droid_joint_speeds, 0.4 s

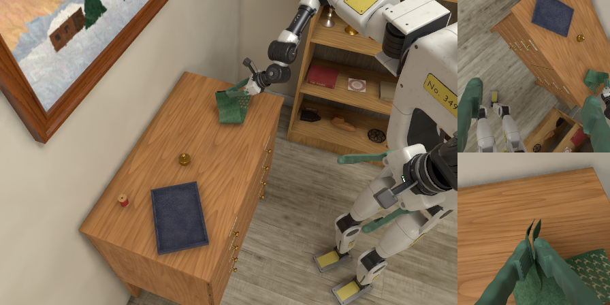R joints 85 87 -112 118 -26 -61 -42, 427 -656 143, 55 -53 -64, -69 -72 0, 3. L joints 150 30 -107 88 -68 46 159, 512 140 615, 18 -42 -89, -9 -91 41, 124. Torso joints 589. Camera 894 368 1242, -24 -54 -81, -91 41 0

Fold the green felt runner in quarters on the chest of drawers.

[0.00, 0.00, 0.00, 0.00, 0.00, 0.00, 0.00, 1.00, 0.00, 0.00, 0.00, 0.00, 0.00, 0.00, 0.00, 0.00, 0.000]
